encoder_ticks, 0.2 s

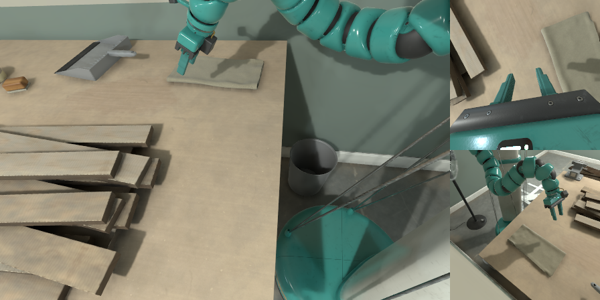R joints -62 13 29 26 47 -38 35, 567 251 964, 41 28 -87, 53 -85 -2, 45. Torso joints 668. Camera 15 465 1318, 55 -29 -79, -56 -82 -9
1338,2199,2375,2347,2581,1619,2450,45,668

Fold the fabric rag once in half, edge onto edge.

1264,2210,2370,2327,2520,1620,2456,45,668
